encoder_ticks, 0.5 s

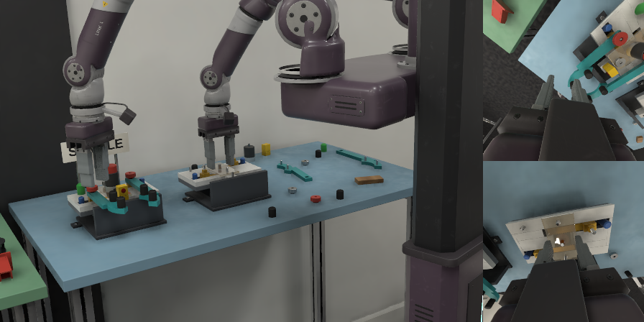R joints -27 65 18 62 0 34 41, 494 37 86, 0 0 -100, -23 -97 0, 46. L joints 33 47 24 78 -1 30 -12, 437 439 155, 1 1 -100, 35 -94 -1, 37. Torso joints 904. Base. Camera -671 1072 527, 70 -66 -27, -70 -71 -5
1737,2793,2256,2757,2050,2433,2510,46,2426,2579,2323,2939,2039,2389,1911,37,904,0,0,2048

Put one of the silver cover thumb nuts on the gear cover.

1851,2619,2361,2958,2047,2300,2193,37,2245,2429,2420,3132,2047,2251,2253,37,904,0,0,2048
